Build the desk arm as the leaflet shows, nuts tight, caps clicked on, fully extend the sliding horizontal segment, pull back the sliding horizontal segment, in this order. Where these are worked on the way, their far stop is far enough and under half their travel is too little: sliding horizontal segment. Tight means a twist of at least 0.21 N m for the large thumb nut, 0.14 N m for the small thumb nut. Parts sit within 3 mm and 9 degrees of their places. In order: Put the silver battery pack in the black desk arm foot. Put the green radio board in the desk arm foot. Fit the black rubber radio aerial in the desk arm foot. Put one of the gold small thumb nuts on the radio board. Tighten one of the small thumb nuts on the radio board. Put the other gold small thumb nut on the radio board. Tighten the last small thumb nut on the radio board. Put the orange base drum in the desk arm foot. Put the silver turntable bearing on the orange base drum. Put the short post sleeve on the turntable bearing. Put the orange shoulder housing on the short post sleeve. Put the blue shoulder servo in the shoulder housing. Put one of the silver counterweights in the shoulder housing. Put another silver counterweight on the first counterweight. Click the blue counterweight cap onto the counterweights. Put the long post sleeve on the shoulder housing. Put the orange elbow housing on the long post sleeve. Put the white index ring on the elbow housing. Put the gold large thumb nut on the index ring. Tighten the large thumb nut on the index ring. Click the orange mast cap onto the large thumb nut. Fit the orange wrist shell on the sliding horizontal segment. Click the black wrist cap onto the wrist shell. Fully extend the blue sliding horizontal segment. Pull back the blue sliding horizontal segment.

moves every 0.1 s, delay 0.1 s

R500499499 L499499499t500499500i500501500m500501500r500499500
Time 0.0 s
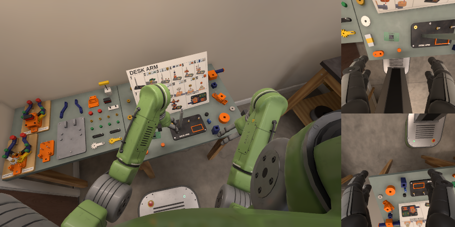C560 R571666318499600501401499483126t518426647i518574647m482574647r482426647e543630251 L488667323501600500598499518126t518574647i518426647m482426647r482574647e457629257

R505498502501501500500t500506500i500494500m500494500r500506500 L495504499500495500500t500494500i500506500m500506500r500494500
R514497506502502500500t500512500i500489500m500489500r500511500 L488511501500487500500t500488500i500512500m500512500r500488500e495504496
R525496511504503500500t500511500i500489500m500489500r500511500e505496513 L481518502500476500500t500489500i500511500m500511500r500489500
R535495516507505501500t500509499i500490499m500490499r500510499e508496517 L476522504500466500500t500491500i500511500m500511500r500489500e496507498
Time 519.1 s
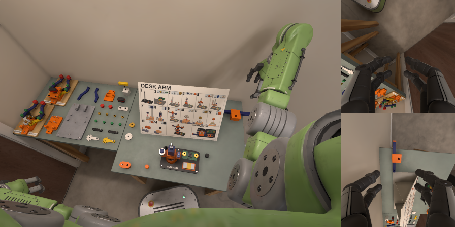C560 R594654368493600498491497400077t518453647i518546647m482547646r482453647e565606300 L360684266488598514420499440027t518521646i518478646m482478646r482521646e441638239

R499562499501502497500
R497563499501502497500
R498563498502502498500
R499559499502502498500
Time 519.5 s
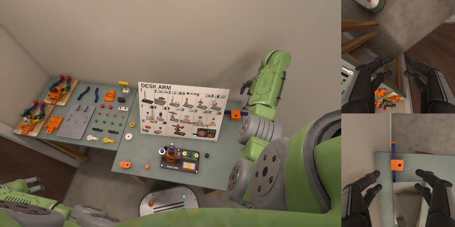C560 R595680368496600498489498401077t518453647i518546647m482547646r482453647e564619298 L360684266488598514420499440027t518521646i518478646m482478646r482521646e441638239

R499553500
R498543500501501499500
R498533499501501499500
R498518500
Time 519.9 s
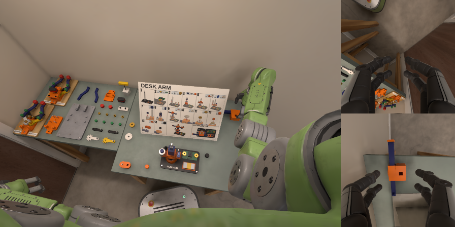C560 R595698368498600498487498401077t518453647i518546647m482547646r482453647e564624298 L360684266488598514420499440027t518521646i518478646m482478646r482521646e441638239

hold
R499500499
hold
hold
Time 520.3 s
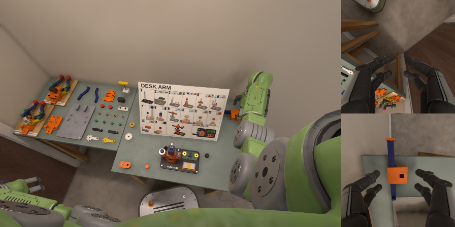C560 R594700368498600499487499401077t518453647i518546647m482547646r482453647e564625298 L360684266488598514420499440027t518521646i518478646m482478646r482521646e441638239

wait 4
R499499499
hold
hold
hold
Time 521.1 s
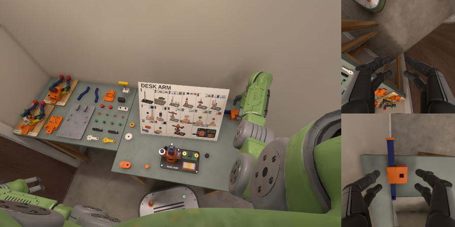C560 R594700368498600499487499401077t518453647i518546647m482547646r482453647e564625298 L360684266488598514420499440027t518521646i518478646m482478646r482521646e441638239

R498510501
R497521501500501500500
R497526501
R499522501
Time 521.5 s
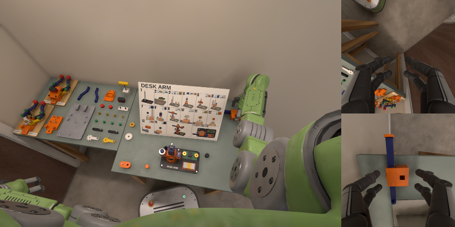C560 R593707369498600499486498401077t518453647i518546647m482547646r482453647e564626300 L360684266488598514420499440027t518521646i518478646m482478646r482521646e441638239

R499514500
hold
hold
hold
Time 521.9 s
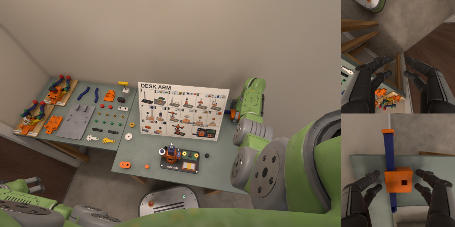C560 R593711369498600499486499401077t518453647i518546647m482547646r482453647e564626301 L360684266488598514420499440027t518521646i518478646m482478646r482521646e441638239

hold
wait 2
Rt500506500i500495500m500494500r500506500
R501499499t500511500i500489500m500489500r500511500
Rt500511500i500489500m500488500r500512500
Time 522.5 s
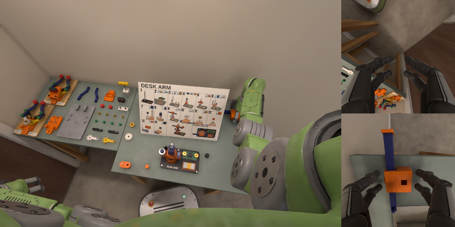C560 R593711369498600499486499401072t518456647i518544647m482544646r482456647e564626301 L360684266488598514420499440027t518521646i518478646m482478646r482521646e441638239

Rt500511500i500488500m500488500r500512500
Rt500508499i500488498m500488499r500512499
Rt500519495i500472492m500472492r500528492
Rt500531489i500457482m500457482r500543482
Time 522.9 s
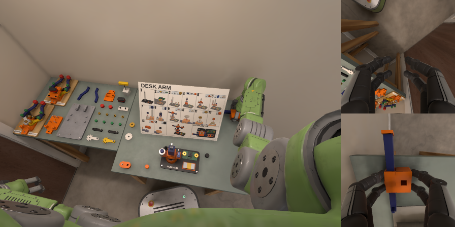C560 R593711369498600499486499401050t518467646i518533646m482533646r482467646e565626301 L360684266488598514420499440027t518521646i518478646m482478646r482521646e441638239

hold
R500497499t500526491i500463486m500462486r500537486
R500486498t500524492i500465487m500465487r500534487
R500475498t500522493i500467489m500467489r500533489
R500468499r500532489
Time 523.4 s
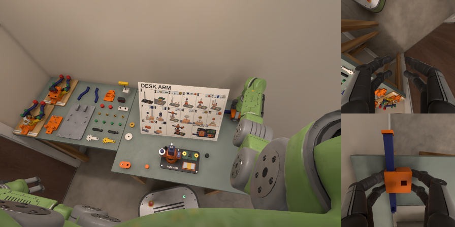C560 R593707368498600499486499401050t518468646i518533646m482533646r482468646e564626299 L360684266488598514420499440027t518521646i518478646m482478646r482521646e441638239

R500471498i500468489m500468489r500531489
R500481499500500500500t501521494r500531490
R500492499m500468490
hold
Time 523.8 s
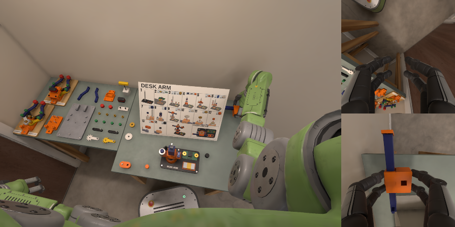C560 R593698368498600500486499401050t518468646i518533646m482533646r482467646e563625298 L360684266488598514420499440027t518521646i518478646m482478646r482521646e441638239

hold
hold
B498505494
B496514482
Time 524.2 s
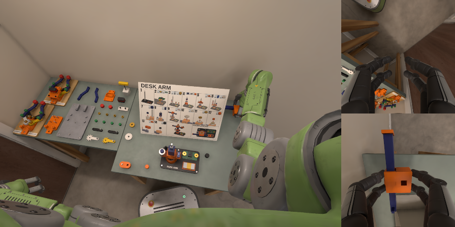C560 R593698368498600499486499401050t519468646i518533646m482533646r482467646e563625297 L360684266488598514420499440027t518521646i518478646m482478646r482521646e441638239

Rt500521494i500469490m500469490r500530490 B493525468
B490535457
B487544446
B486552436
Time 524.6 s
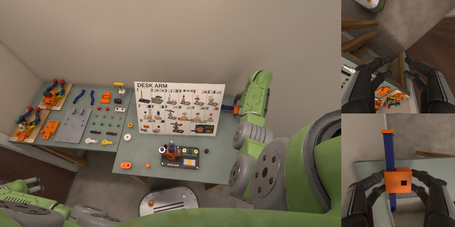C560 R592698368498600499486499401050t519468646i518533646m482533646r482467646e560625294 L359683265488598513420498440027t518521646i518478646m482478646r482521646e437638238

R499498498 B485558428
B484562423
B484565420
B484566418
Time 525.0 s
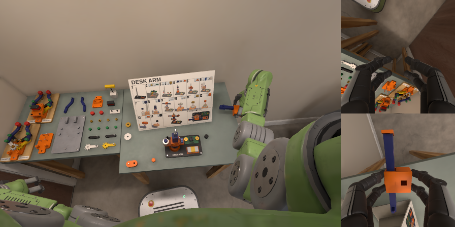C560 R593698369498600499486499401050t519468646i518533646m482533646r482467646e562625295 L360684266488598514420499440027t518521646i518478646m482478646r482521646e438638240

B484565419
B484561423
B486556430
B487551437
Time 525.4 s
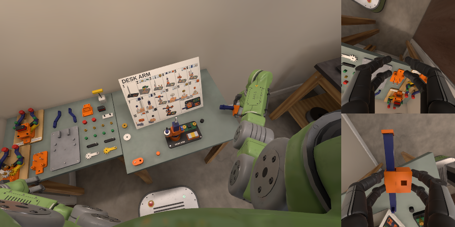C560 R594698369498600500486499401050t519468646i518533646m482533646r482467646e563625296 L360684266488598514420499440027t518521646i518478646m482478646r482521646e439638240

B488543447
B490533458
B493523470
B496513483
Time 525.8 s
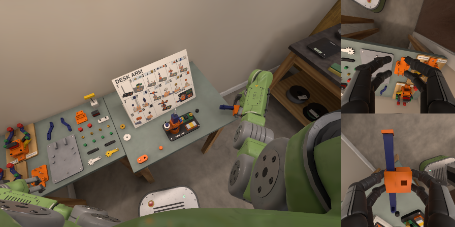C560 R594697369499600500486499401050t519468646i518533646m482533646r482467646e565625298 L361684266489598514420499440027t518521646i518478646m482478646r482521646e442638240

hold
hold
hold
hold
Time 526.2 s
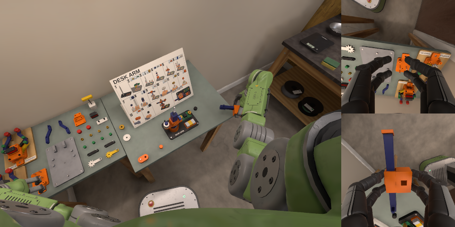C560 R594698368498600499486499401050t519468646i518533646m482533646r482467646e563625298 L360684266488598514420499440027t518521646i518478646m482478646r482521646e441638239

hold
hold
hold
hold
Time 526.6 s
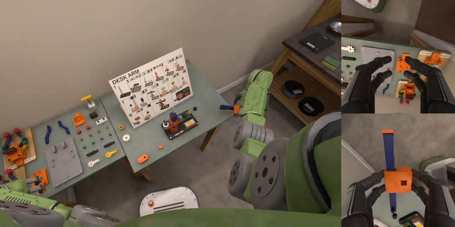C560 R594698368498600499486499401050t519468646i518533646m482533646r482467646e564625298 L360684266488598514420499440027t518521646i518478646m482478646r482521646e441638239

hold
hold
R492494492500505500500
R482487483500511500500
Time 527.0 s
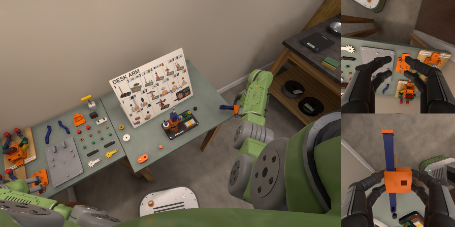C560 R593698368498600499486499401050t519468646i518533646m482533646r482467646e562625297 L360684266488598514420499440027t518521646i518478646m482478646r482521646e441638239

R471481474500519500500
R464477470500526500500
R457475470500534500500
R452473472499541500500
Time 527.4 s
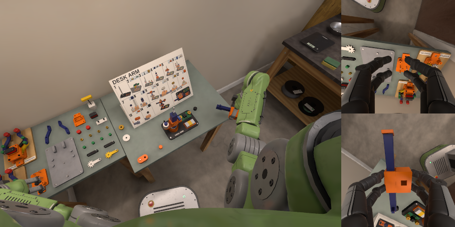C560 R581690358499600501457500410050t519468646i518533646m482533646r482467646e554629283 L360684266488598514420499440027t518521646i518478646m482478646r482521646e441638239

R450472478499545501500
R450472483499546501500
R452472487499547501500
R453472488499547501500
